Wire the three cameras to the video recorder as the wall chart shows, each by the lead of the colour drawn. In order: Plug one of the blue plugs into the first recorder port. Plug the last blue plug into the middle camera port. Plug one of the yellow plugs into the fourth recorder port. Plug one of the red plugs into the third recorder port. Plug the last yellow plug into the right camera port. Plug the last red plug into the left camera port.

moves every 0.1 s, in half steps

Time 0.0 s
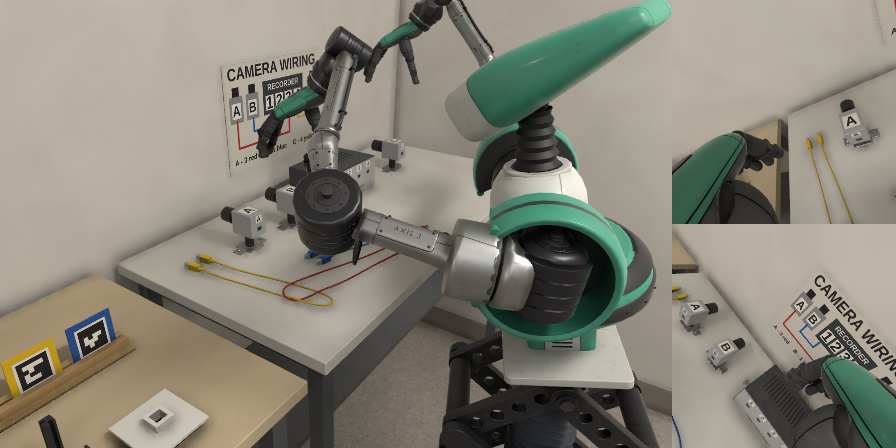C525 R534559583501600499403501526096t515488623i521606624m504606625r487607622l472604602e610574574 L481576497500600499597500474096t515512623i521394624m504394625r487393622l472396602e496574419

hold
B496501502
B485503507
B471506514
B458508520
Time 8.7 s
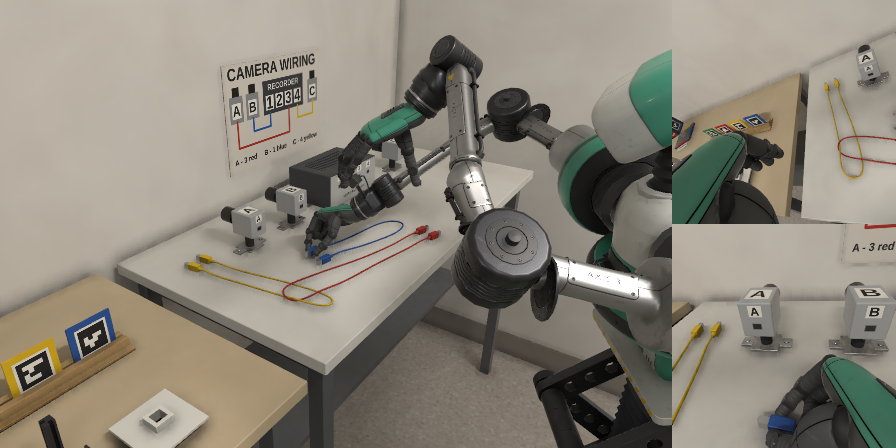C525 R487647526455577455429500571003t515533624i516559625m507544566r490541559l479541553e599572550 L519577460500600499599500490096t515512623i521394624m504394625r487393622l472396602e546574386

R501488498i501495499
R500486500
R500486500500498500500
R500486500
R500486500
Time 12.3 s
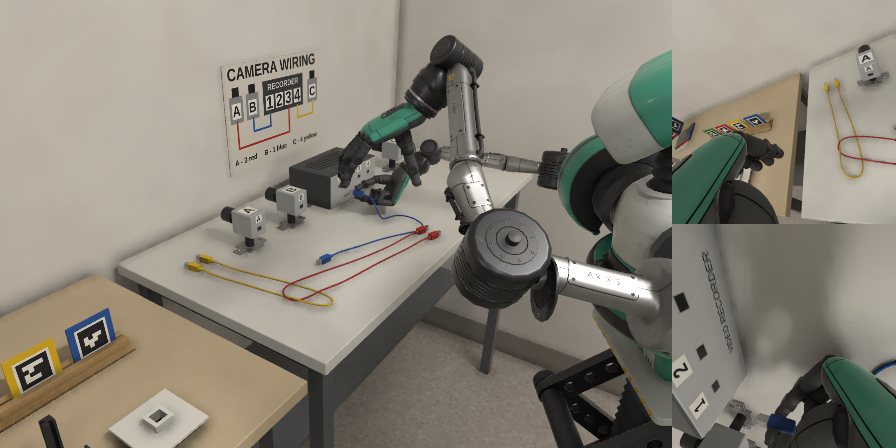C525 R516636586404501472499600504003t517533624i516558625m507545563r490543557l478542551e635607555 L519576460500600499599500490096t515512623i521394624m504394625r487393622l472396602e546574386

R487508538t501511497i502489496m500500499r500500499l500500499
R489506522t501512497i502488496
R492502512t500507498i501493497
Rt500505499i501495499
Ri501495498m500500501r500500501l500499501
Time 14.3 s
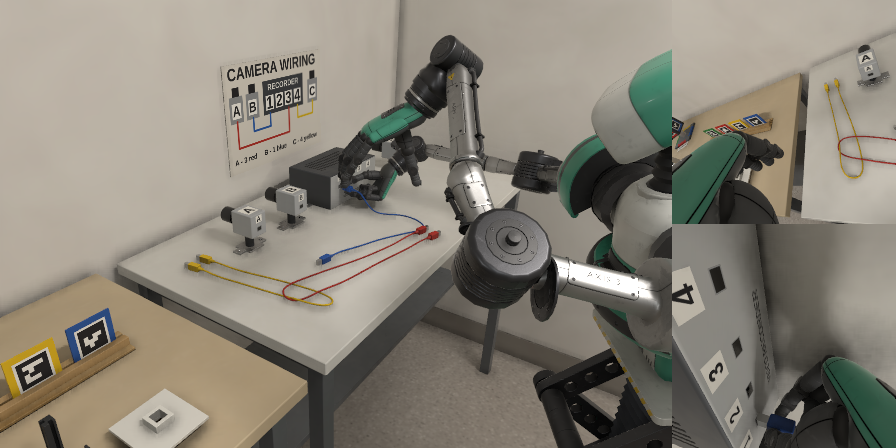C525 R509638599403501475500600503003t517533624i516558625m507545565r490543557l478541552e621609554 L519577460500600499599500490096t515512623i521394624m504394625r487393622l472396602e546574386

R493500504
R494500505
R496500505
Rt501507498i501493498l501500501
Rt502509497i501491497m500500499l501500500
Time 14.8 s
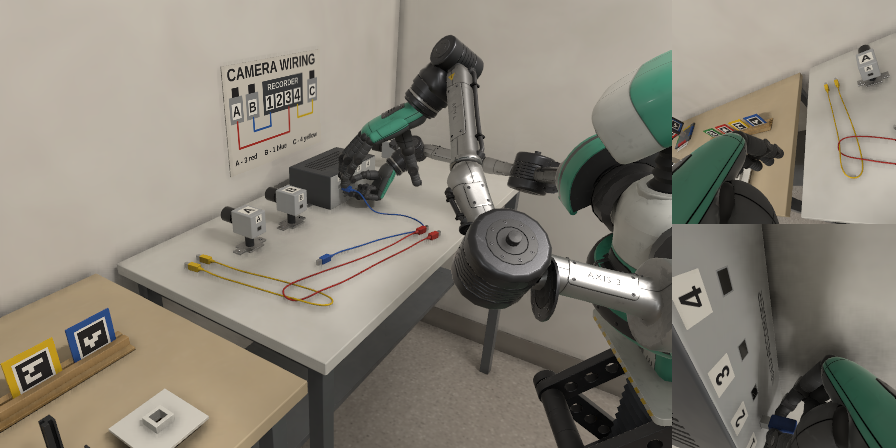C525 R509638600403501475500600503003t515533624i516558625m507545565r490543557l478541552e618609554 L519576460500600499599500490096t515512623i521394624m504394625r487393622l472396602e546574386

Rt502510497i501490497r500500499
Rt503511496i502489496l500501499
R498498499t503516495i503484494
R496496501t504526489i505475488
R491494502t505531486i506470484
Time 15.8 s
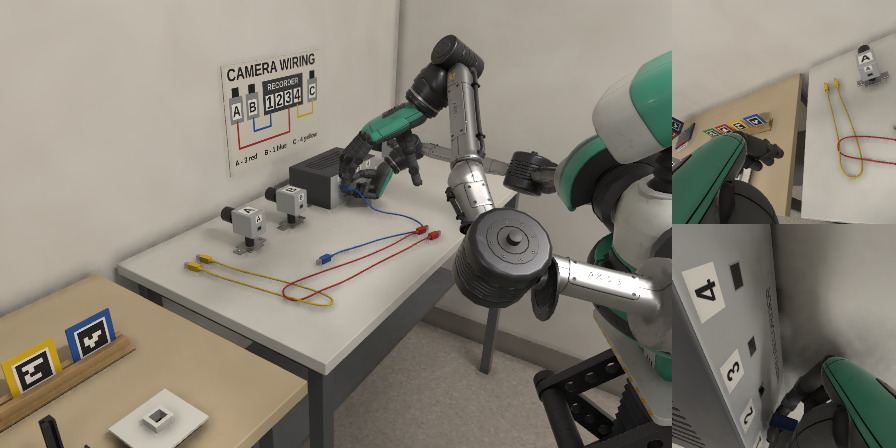C525 R507637601403502475501600502001t516536623i516558625m507545563r490543556l478542551e616609553 L519576461500600499599500490096t515512623i521394624m504394625r487393622l472396602e546574386

R484492504
R484492504
R484492504
Rt503530486
hold
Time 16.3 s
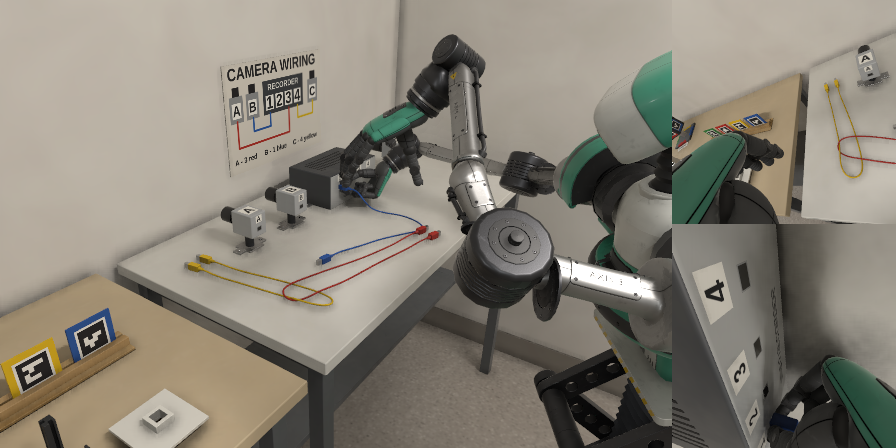C525 R506637601403502475501600502000t516536623i516558625m507545563r490543556l478542551e613609553 L519576460500600500599500490096t515512623i521394624m504394625r487393622l472396602e546574386

R493496502
R499500502
R502502499
R505502497
R505502497
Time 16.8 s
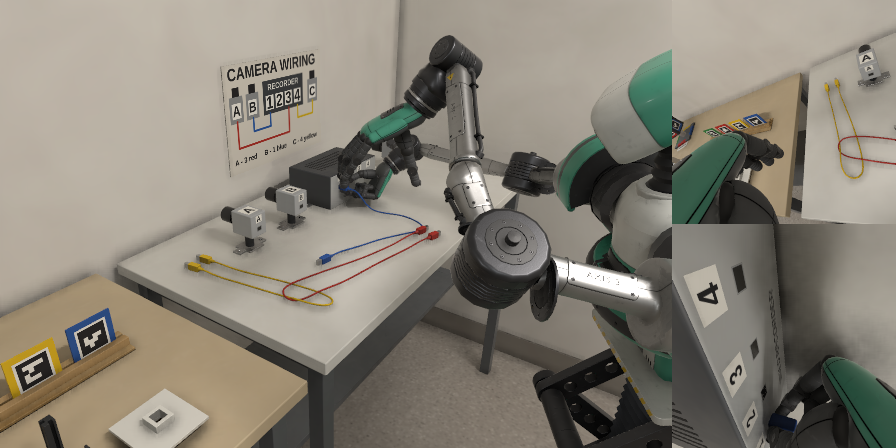C525 R507637601403501475500600503001t516535624i516558625m507545563r490543556l478542551e615609553 L518577460500600499599499490096t515512623i521394624m504394625r487393622l472396602e546574386

R503502497t502528487i505473487
Rt503531485i506471485
hold
Rt501524490i504477489
R502500499t500508497i501492497
R502500501t500499500i500501500
R512500502t500499500i500501500
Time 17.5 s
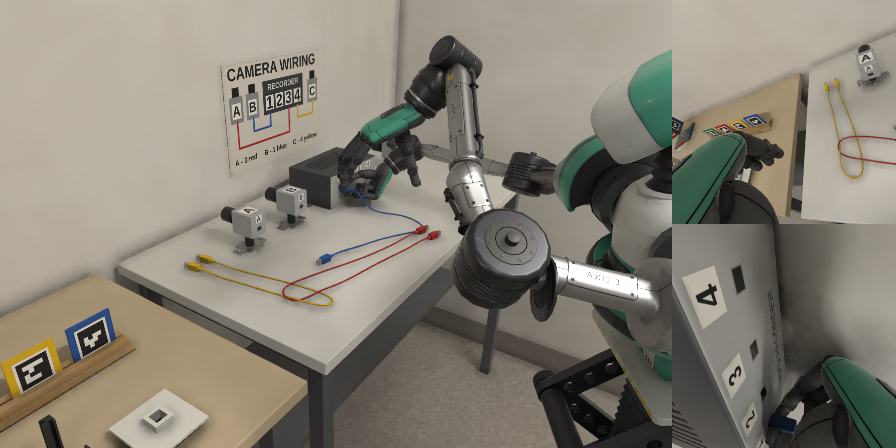C525 R507638601403501475500600503004t516533624i516559625m507545563r490543556l478542551e615609553 L519577460500600499599499490096t515512623i521394624m504394625r487393622l472396602e546574386

R529498502t500499500i500502500
R543492502t500499500i500502500
R551486503t500494500i500506500m500500502r500499501l500499501
R549476502t499493500i499506500r500499504l500500503e559462513
R544466499i499505500m500499507l501498505
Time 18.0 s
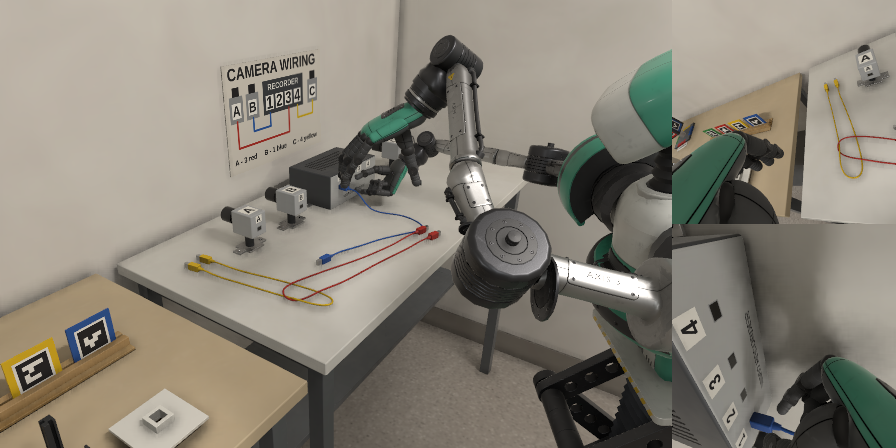C525 R518634602403501476500600503013t516527624i515566625m507544564r490542559l478541553e627605556 L519577461500600499599499490096t515512623i521394624m504394625r487393622l472396602e546574386

R537452496m499500506r500499507l500499503
R533442493i500501500r500499505l501498505
R527428493i500501500m499501504r500499505
R525420495m500500502r500500502l501499503
R523428494m500500502r500500501
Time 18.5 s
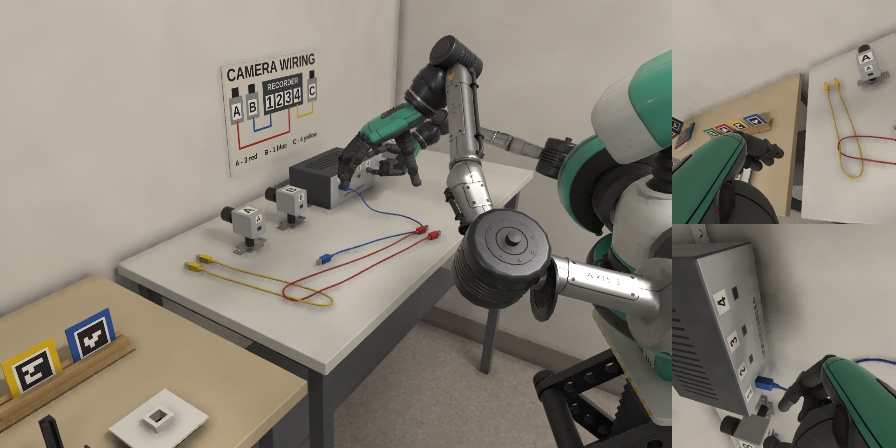C525 R525617600403501475500600503015t516526624i515568625m506544571r490540565l479539559e636601556 L519577460501600499599499490096t515512623i521394624m504394625r487393622l472396602e546574386

R522444496m500500502l500500501
R518462497
R513474500m500500502
R506488500
hold
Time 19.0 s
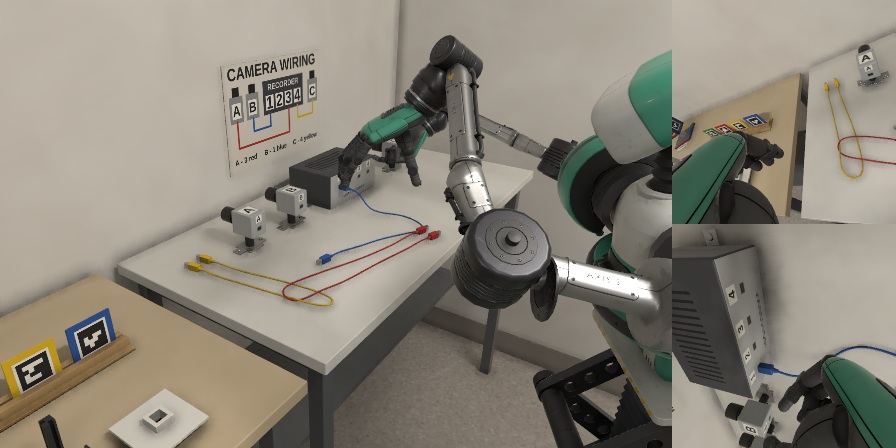C525 R528610600403501475500600503015t516526624i515568625m506544574r490541566l479539560e637602556 L519577460500600499599500490096t515512623i521394624m504394625r487393622l472396602e546574386

Rm500500501
hold
B501501500
B505508500
B513520501
B522533502
B527540502
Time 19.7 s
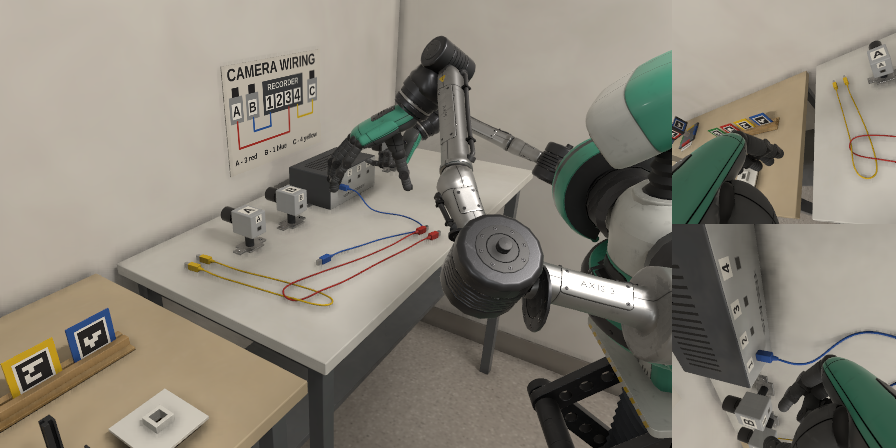C525 R521610592403500475500600502015t516526624i515568625m506544574r490541566l479539560e631602549 L512576452500600499600500490096t515512623i521394624m504394625r487393622l472396602e541574379

B526541502
B522534501
R508500507 B514521501
hold
hold
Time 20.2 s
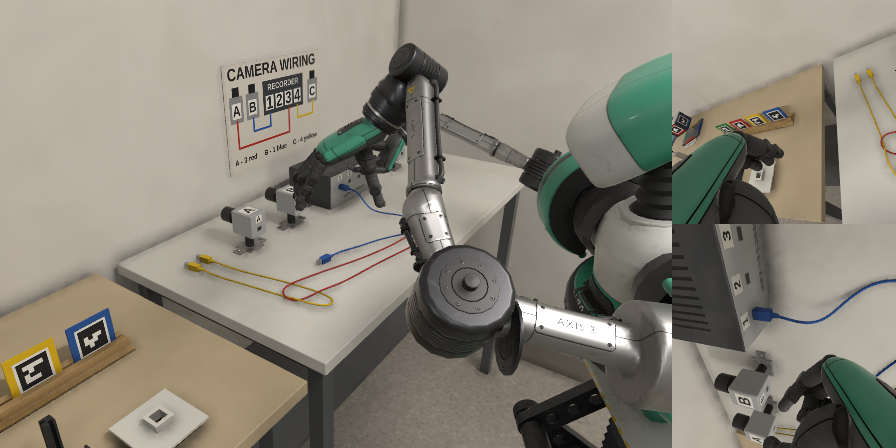C525 R511609579403501475500600503015t516526624i515568625m506544574r490541566l479539560e620602536 L502577439501600500600499490096t515512623i521394624m504394625r487393622l472396602e530574366

hold
hold
hold
hold
hold
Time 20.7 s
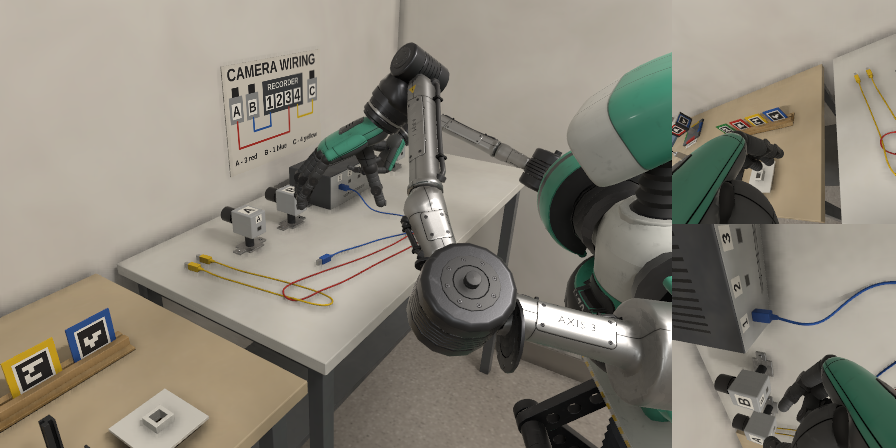C525 R511609579403501474500600503015t516526624i515568625m506544574r490541566l479539560e620602536 L502577439501600500600499491096t515512623i521394624m504394625r487393622l472396602e530574366

hold
R496506484510494501500
R491512466522486502500t500506499i501494499m500500499l500500499
R486518450533478501500t500501500i500499500m500499500l501500500
R484518443543472502500t500505499i501495499m500500499
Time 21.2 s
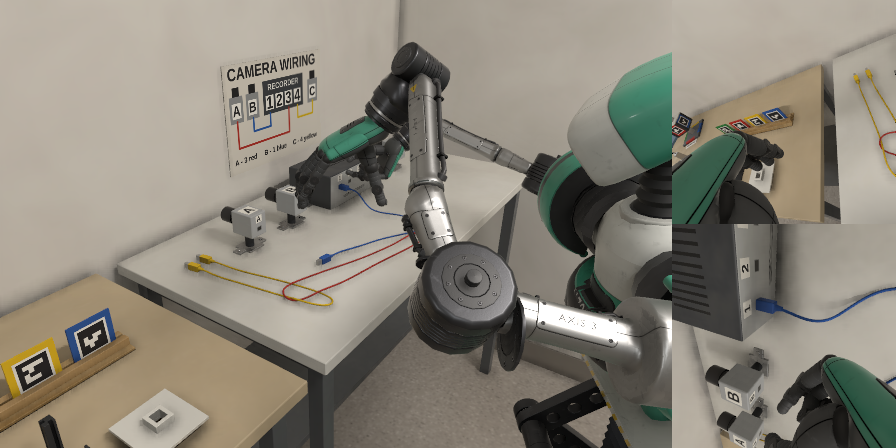C525 R509612572407505464498598520011t516529624i516566625m506543574r490541566l479539559e622605535 L502577440500600499600499490096t515512623i521394624m504394625r487393622l472396602e530574366

R483520439549468504500t501512497i502488497m500500497r500500497l500501498
R483520437553466505500t500501500i500499500m500501500r500500501l499500500
R481518436555464504500t500505499i500495499m500500499r500500499l500500499
R481516436555464504500t499491502i498509502m500500502r500500502l500500501
R483516439555464504500e506498500
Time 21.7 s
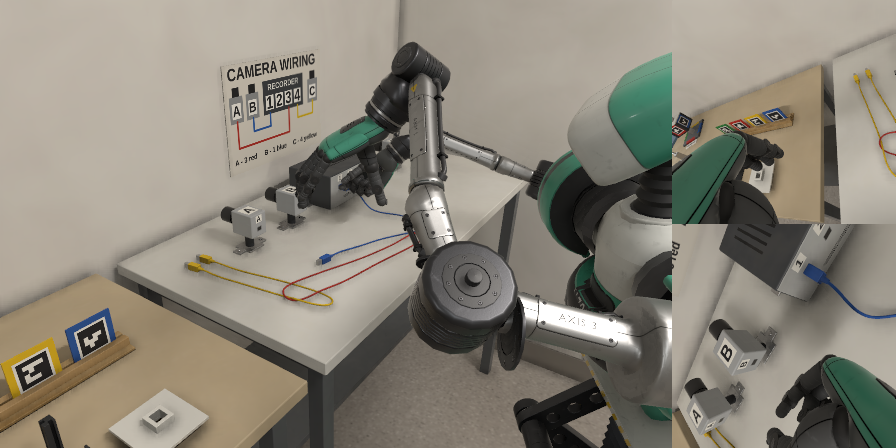C525 R505618555421524443481578560006t515532623i516563624m506544573r490540565l479539559e624608534 L502577440500600499600500490096t515512623i521394624m504394625r487393622l472396602e530574366

R484518441555464506500l500500501e508496500
R484518443555464506500m500500501
R482520442555466504500
R482522440555466504500
R484526441555464504500
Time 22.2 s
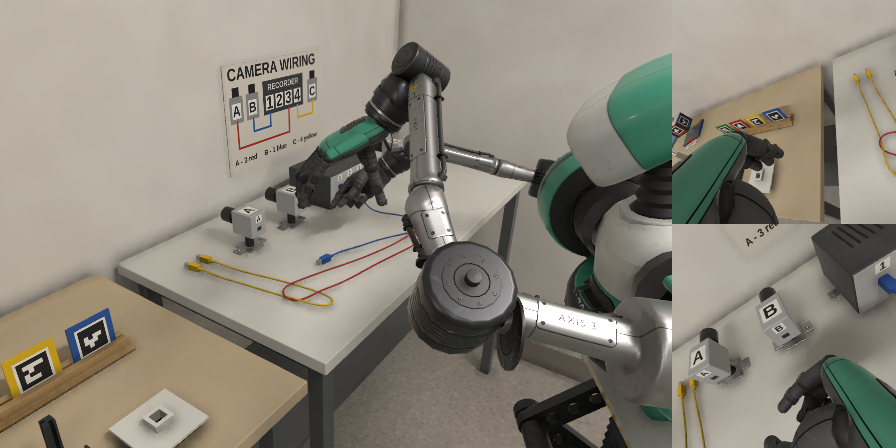C525 R501624541437549439458545579013t515527624i515567625m506544574r490540566l479539559e624607535 L502577440500600499600500490096t515512623i521394624m504394625r487393622l472396602e530574366

R484528441555464506500
R484532441555466506500
R485538444551468505500
R486540450545472503500e489474507
R490544457530480503500
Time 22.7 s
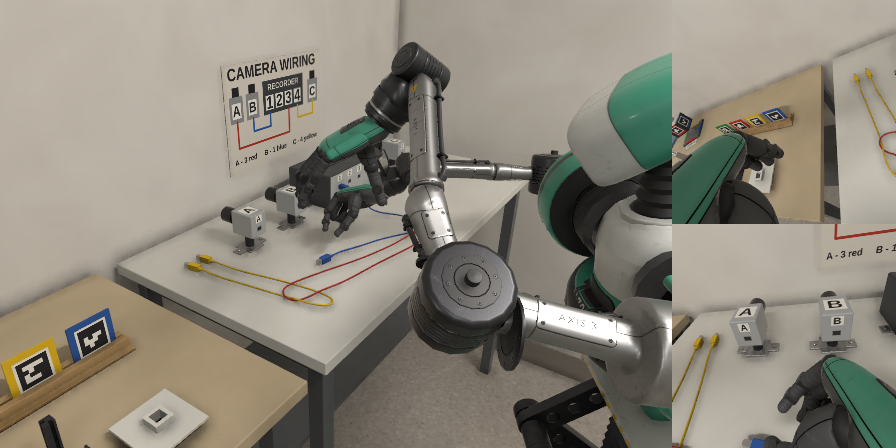C525 R498634527452573451433507574013t515527624i515567625m506544574r490540566l479539559e623603536 L502577440500600499600500490096t515512623i521394624m504394625r487393622l472396602e530574366

R492546464518488501500
R494540477508494500500
R496526486
R499514496
hold
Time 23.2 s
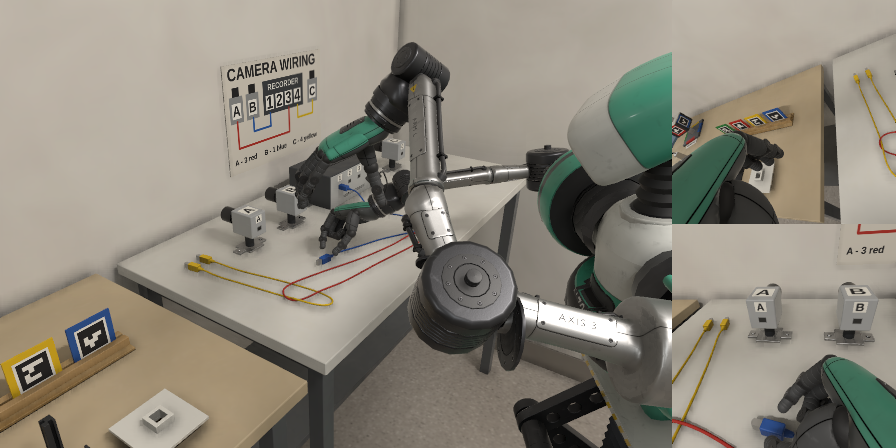C525 R497643521455577454429500570013t515527624i515567625m506544574r490540566l479539559e621600537 L502577440500600499600499490096t515512623i521394624m504394625r487393622l472396602e530574366

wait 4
R499498498
hold
hold
hold
R498500499
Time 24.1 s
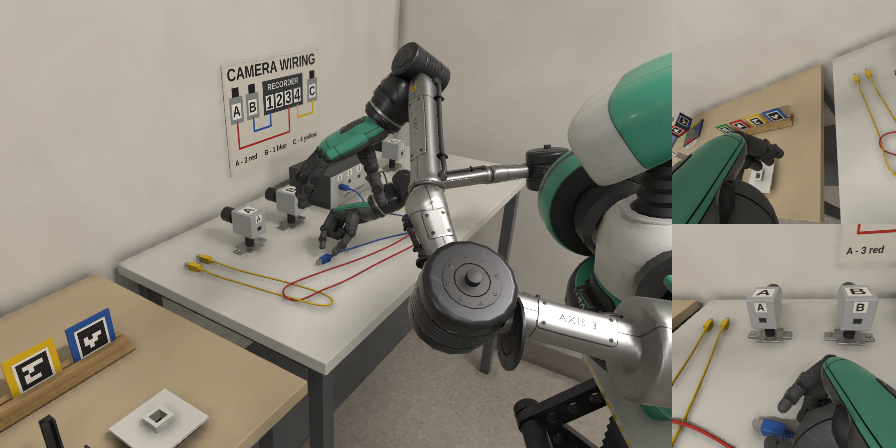C525 R497643521455577454429500571013t515527624i515567625m506544574r490540566l479539559e620600537 L502577440500600499600500490096t515512623i521394624m504394625r487393622l472396602e530574366

R496504499
R495508496
R493510494500498500500
R493508494
R495508496
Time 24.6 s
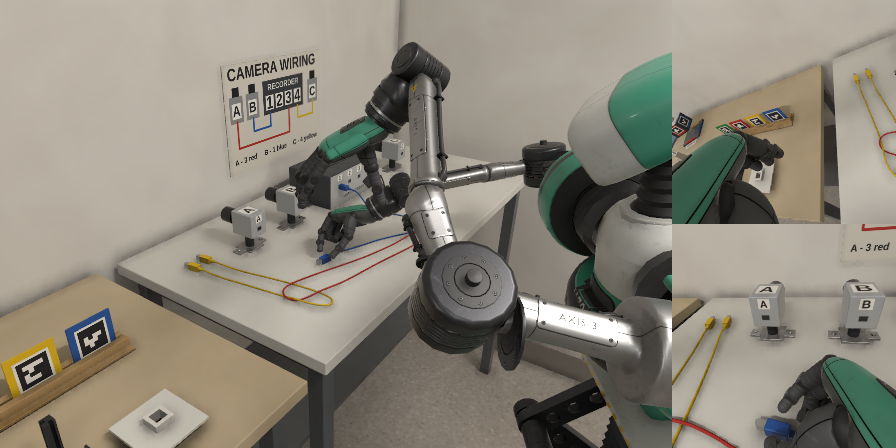C525 R495645520455577454428500570013t515527624i515567625m506544574r490540566l479539559e618597537 L502577440500600499600500490096t515512623i521394624m504394625r487393622l472396602e530574366

R495508496
R495508496
R495508496
R499512498
R499512498
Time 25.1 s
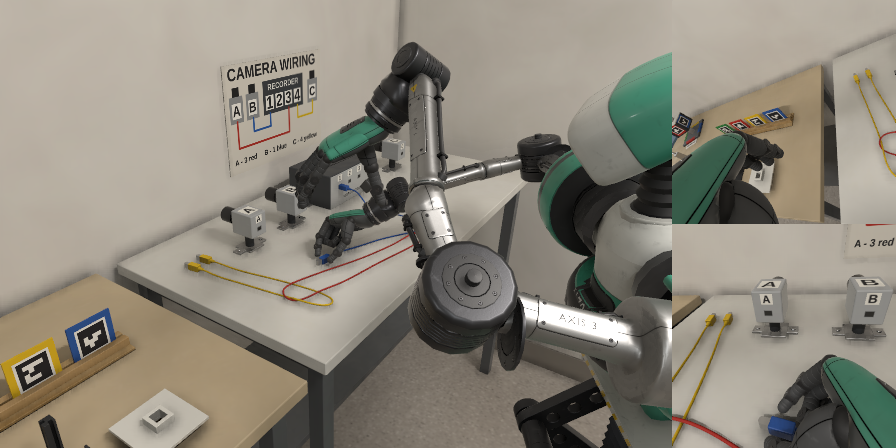C525 R494647519455577454428500570013t515527624i515567625m506544574r490540566l479539559e616594538 L502577440500600499600500490096t515512623i521394624m504394625r487393622l472396602e530574366

R500512500
R500508500
R500510500t500501500
Rt499504500i500496500
R500500500
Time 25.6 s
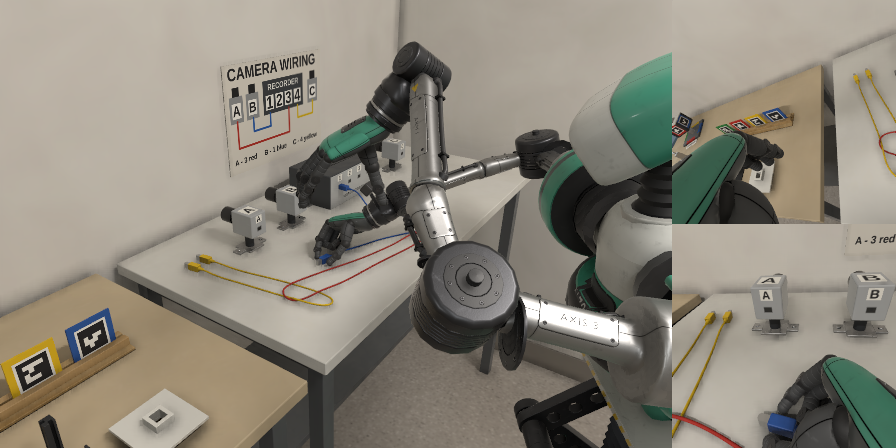C525 R494649519455576454428500570013t517527624i515567625m506544574r490540566l479539559e614591538 L503576440500600500600500490096t515512623i521394624m504394625r487393622l472396602e531574366

hold
Rt499503499i500497499m500500499r500500499
Rt499503499i500497499m500500497r500500497l500500498
hold
Rm500500497r500500497l501500497
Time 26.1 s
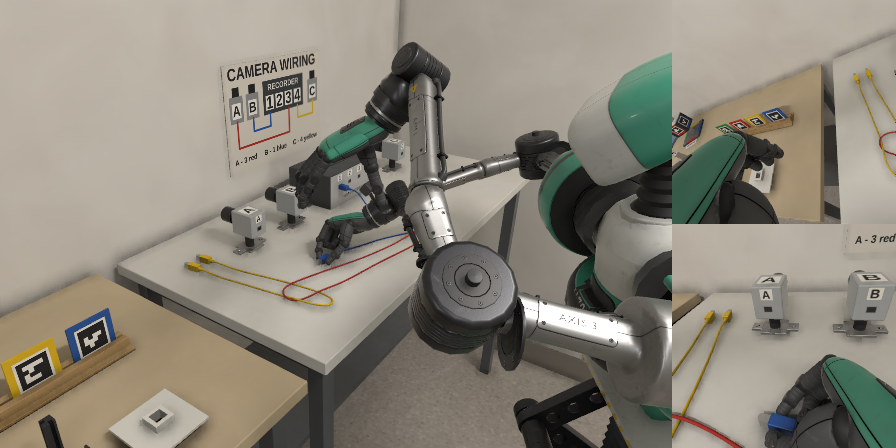C525 R494649519455577454429500570005t516532623i516561624m507544572r490540564l478539558e615592538 L502577440500600499600500490096t515512623i521394624m504394625r487393622l472396602e530574366

Rt499503500i500497500m500500497r500500498l501501498
R501500498t500506499i501495499m500500497r500500497l501501498
R501498498t499503500i500498500m500500497l500500498
R501490498t499503499i500498499m500500497r500501497l500500498
R500478500i500497499
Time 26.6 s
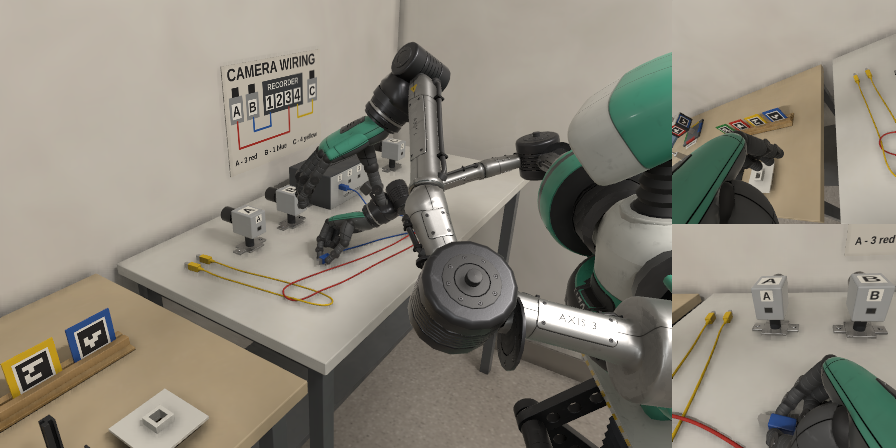C525 R494648519455577454429500570003t515534623i516560624m507544567r491541560l479540554e615593538 L502577440500600499600500490096t515512623i521394624m504394625r487393622l472396602e530574366

R500456500t500503499l500501499
R500442500r499501499
R502456499500498500500
R501480498t501503500
hold
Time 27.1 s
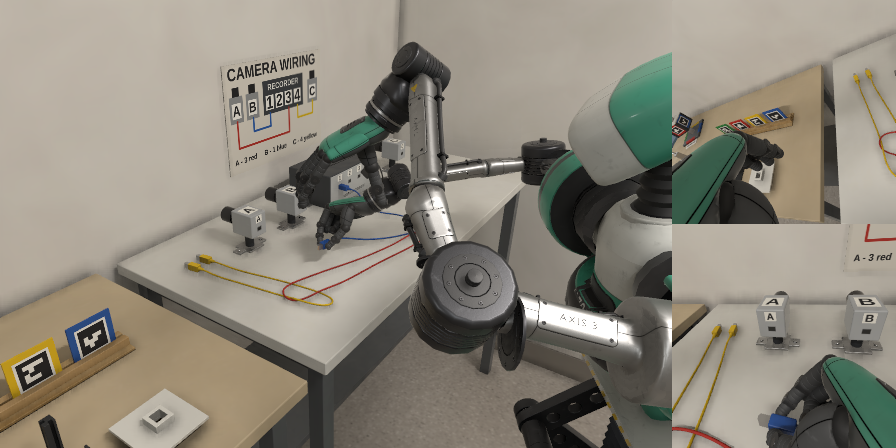C525 R494639519456577454428500569003t515533624i516559624m507544567r490542559l478541554e617596538 L502577440500600499600500490096t515512623i521394624m504394625r487393622l472396602e531574366

hold
hold
hold
R502500501
hold
R502500501
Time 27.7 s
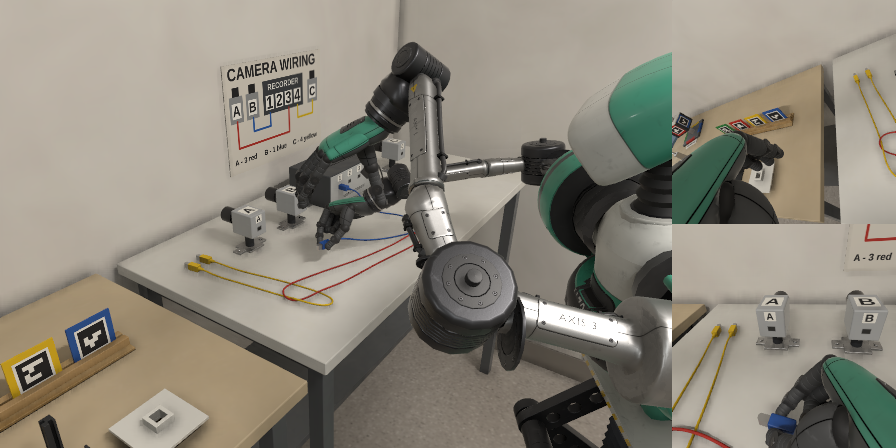C525 R494639519456577454428500569003t516534624i516560624m507544567r490542559l478541554e617596538 L502577440500600499600500490096t515512623i521394624m504394625r487393622l472396602e530574366

hold
hold
hold
R499496510492506500500t501504499
R499492523480514498500t501505499m500500499
R501488532467520499500l500500499
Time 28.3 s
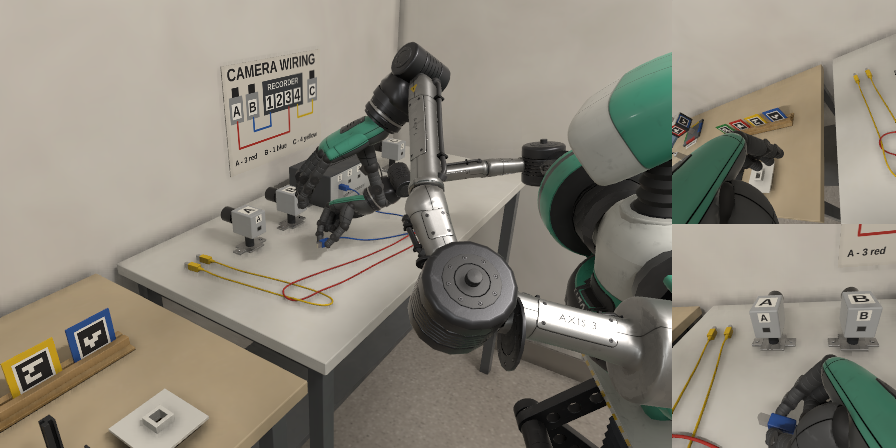C525 R494638521454574451431505572003t516534624i516560624m507544566r490542559l478541554e618597537 L502577440500600499600500490096t515512623i521394624m504394625r487393622l472396602e530574366

R504486537459526498500
R505488539453530496500i500496499
R508490538452532494500e507516496
R508492536449534495500e509512497
R507494533447534495500e507514496
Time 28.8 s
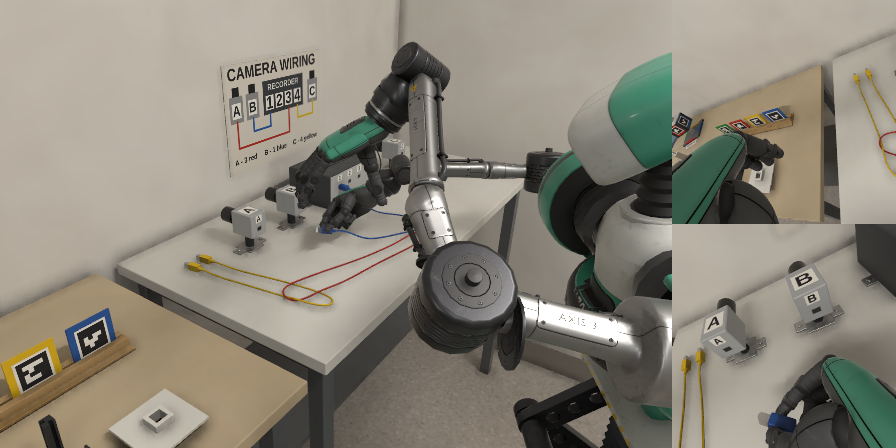C525 R495635530441552439453539579002t516534624i516560625m507544566r490542558l478541553e620602536 L502577440500600499600500490096t515512623i521394624m504394625r487393622l472396602e531574366

R507496531447534495500e506518495
R508496529449532495500e508520494
R508498529449532495500e504518495
R505498531449534495500e504516495
R506500529447534495500e504514495
